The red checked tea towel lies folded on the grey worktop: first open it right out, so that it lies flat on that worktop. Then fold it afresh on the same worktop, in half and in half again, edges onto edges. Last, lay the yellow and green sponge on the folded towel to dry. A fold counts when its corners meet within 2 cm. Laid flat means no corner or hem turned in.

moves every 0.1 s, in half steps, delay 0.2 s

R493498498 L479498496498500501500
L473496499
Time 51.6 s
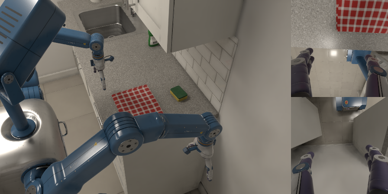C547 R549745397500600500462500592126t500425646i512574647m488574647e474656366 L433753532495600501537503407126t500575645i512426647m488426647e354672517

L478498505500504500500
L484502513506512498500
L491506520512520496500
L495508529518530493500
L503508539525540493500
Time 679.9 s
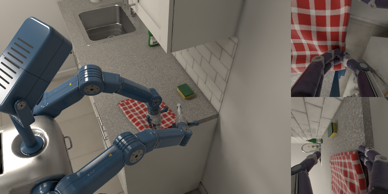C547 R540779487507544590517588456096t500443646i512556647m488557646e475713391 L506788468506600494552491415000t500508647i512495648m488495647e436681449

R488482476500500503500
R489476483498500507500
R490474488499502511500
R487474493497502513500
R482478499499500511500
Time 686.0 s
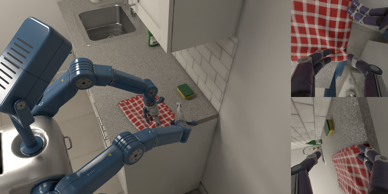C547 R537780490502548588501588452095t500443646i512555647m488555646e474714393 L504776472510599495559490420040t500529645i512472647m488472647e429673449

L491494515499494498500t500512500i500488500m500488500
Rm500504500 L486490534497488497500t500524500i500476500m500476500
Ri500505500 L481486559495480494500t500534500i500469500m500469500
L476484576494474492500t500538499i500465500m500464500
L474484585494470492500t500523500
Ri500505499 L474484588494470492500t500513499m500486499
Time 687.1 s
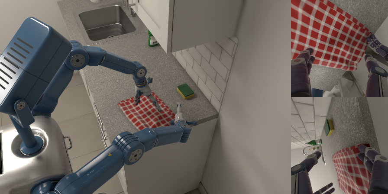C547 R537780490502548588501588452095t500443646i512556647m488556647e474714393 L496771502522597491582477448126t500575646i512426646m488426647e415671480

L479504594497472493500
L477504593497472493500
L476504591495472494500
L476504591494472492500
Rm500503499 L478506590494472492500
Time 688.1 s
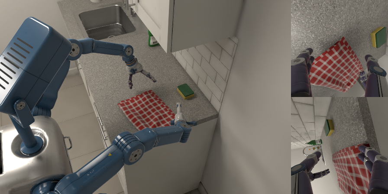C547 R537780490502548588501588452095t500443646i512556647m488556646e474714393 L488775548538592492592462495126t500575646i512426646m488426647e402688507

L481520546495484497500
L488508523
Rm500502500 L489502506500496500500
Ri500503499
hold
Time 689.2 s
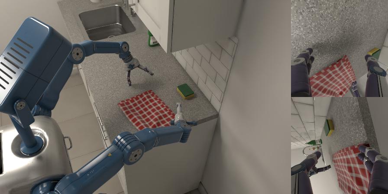C547 R537780490502548587501587452095t500443646i512555646m488555647e474714393 L485780561543590492590458510126t500575646i512426646m488426647e403696511

hold
R484490493 L490498490501496504500t500488500i500512500m500512500
R484478493 L489496480500494510500
R484468490502498499500 L492494468501494517500t500489500i500512500m500511500
R487460484i500499500m500499500 L492492458502492522500t500493499i500504499m500503499
R492462471502494496500i500497500m500498500 L492492452502490522500t500498500i500501500
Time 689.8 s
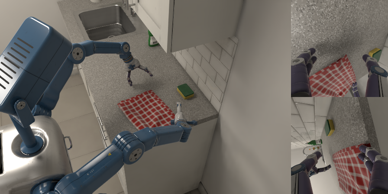C547 R537778490502548587500587452098t500443646i512558646m488558647e474712393 L485780559540592493592461512111t500564646i512437647m488437647e404694510

R497466458504490492500 L492494452502490522500t500501501i500503501m500503501
R498478453502488490500 L492496452501490520500t500501500i500503500m500503500
R499490454502488490500 L493498449501490520500t500501500i500501500m500502500
R498498456504486492500 L494500445502490519500t500493501i500506501m500506501
R496500457504486492500 L495506443502492519500t500498499i500500499m500500499
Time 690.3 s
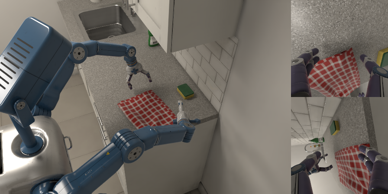C547 R539770483500547588510588453096t500443646i512556646m488556647e475705388 L485779547523597496596478518104t500562646i512441647m488441647e409687503

R498500456504488492500 L498510440502490519500t500495500i500504500m500504500
R495504455504488492500 L498516440501490517500t500502499i500498500m500499500
R496504457504486492500 L498522450501492514500t500501499i500498500m500498500
R495506458504486492500 L497526461501492514500
R494508464502488493500 L497528474500494513500
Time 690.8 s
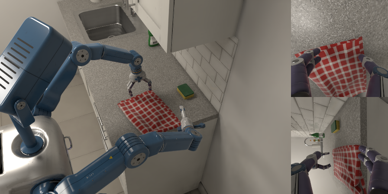C547 R542770473494544590522588458096t500443646i512556646m488556647e479705382 L486782533508600499596493525098t500559646i512443647m488444647e417684494

R490510472500492497500 L497524484501496507500
R485508481500494500500 L495516494500498503500
hold
R481508492500500503500
hold
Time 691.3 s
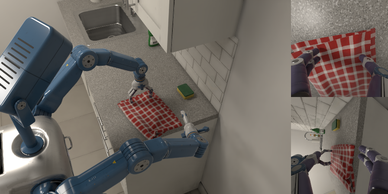C547 R544770467489542590531587463096t500443646i512556646m488556647e482707379 L487789528500600500596500529100t500559645i512442647m488442647e422687492

hold
hold
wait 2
L493496501
hold
hold
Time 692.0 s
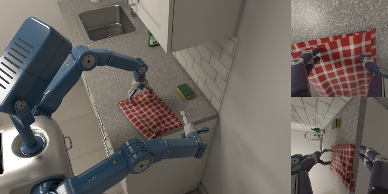C547 R544770467490542590530588463096t500443646i512556646m488556647e482707379 L486788528500600499596500529100t500559645i512442647m488442647e421687492

hold
L493504498
L493510498500500503500
L494512499
L494510499
L494508499
L492504499
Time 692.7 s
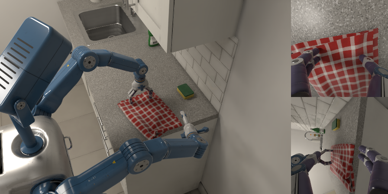C547 R544770467490542590530588463096t500443646i512556646m488556647e482707379 L486790528499600499596501528100t500559645i512442647m488442647e423689492

L492502499
hold
R485506494 L491502502
L488502504t500500501
L485502510
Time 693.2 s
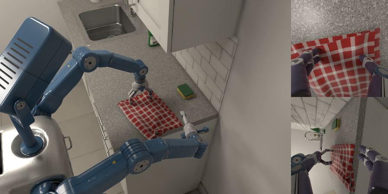C547 R544770467490542590530588463096t500443646i512556646m488556647e482707379 L486791528499600499596501528101t500559645i512441647m488442647e423689492

L480500514
L477502516i500501500
L475502517t500499500
L477502519
L477502519
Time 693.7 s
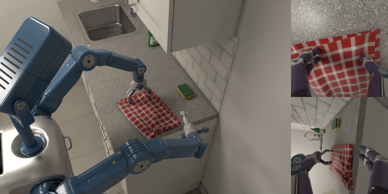C547 R544770467490542590530588463096t500443646i512556646m488556647e482707379 L483791531499600499596501528101t500560646i512442646m488442647e420689495

L477502519t500498500
L477502519
L475502517
L477502516
L479502515
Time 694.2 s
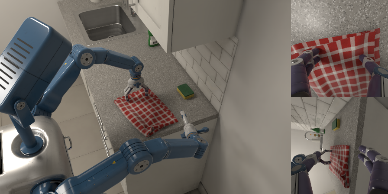C547 R544770467490542590530588463096t500443646i512556646m488556647e482707379 L479791535499600499596501528100t500559646i512442646m488442647e417689498

L482500512
L485502510
L487502506
hold
hold
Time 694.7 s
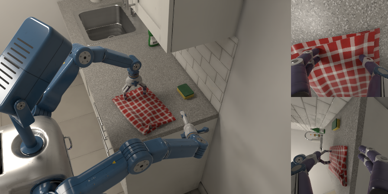C547 R544770467490542590530588463096t500443646i512556646m488556647e482707379 L477791538499600499596501528100t500559646i512442646m488442647e415689499

L491502502t500500499
Lt500500499i500500501
L491500502t500501500m500500499
L491492502t500500501
L491484502
L493480503m500499500
L496478508m500500501
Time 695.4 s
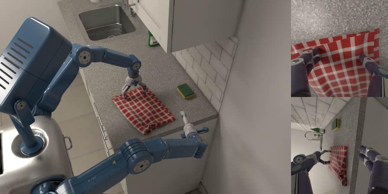C547 R544770467490542590530588463096t500443646i512556646m488556647e482707379 L477790538499600499596501528101t500559646i512442647m488442646e415688499

L500480516503500500500
L503486523504500502500
L507492531504500505500i500500499
L506494533505500506500
L506494536507500505500
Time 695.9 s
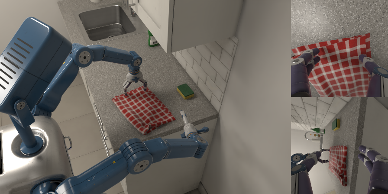C547 R544770467490542590531588463096t500443646i512556646m488556647e481707379 L479786543498600501596502528100t500559646i512442647m488442647e416690499

L505494535507500505500
L504502530506500508500
L500512523506500511500
L496520514506500511500
L491524505
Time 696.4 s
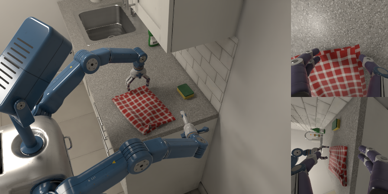C547 R544770467490542590531588463096t500443646i512556646m488556647e481707379 L482787552491599505596507527100t500559646i512442646m488442647e423701500

L485526494501500504500
L478524489
L475516484500500503500
L471510483501500502500
L469506481
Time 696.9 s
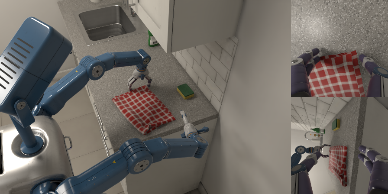C547 R544770467490542590531588463096t500443646i512556646m488556647e481707379 L484791555490599508596508527100t500559646i512442646m488442647e426707499

L469502481500498503500
L469500481501498502500
L468500482
L469498484
L473498486
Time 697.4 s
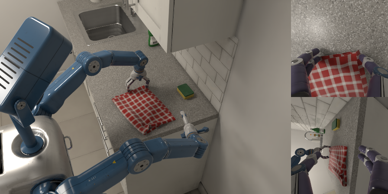C547 R544770467490542590530588463096t500443646i512556646m488556647e482707379 L480791552490599509596507528100t500559646i512442646m488442647e422699500

L478498489
L485496494
L489498496500500500500
Lt500500499
hold
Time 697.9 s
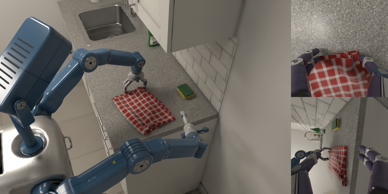C547 R544770467490542590530588463096t500443646i512556646m488556647e482707379 L477791550490599509596507527100t500559646i512442646m488442647e420696500

hold
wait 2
L492492499500498500500t500495501i500506501m500504500
L493490498t500494501
L494492499i500505500m500504500
L496496498499500498500i500504500m500504500
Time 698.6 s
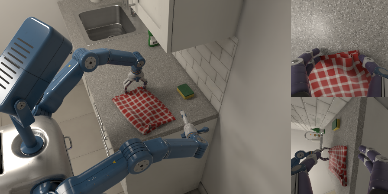C547 R544770467490542590530588463096t500443646i512556646m488556647e482707379 L477790550490599508596507528094t500556645i512445647m488444647e420696500

L494498499497500500500i500504500m500504500
L494498499t500499500i500504500m500504500
L494498499t500497500i500504500m500504500
L493498498499498498500t500496500i500504500m500505500
L493498498i500504500
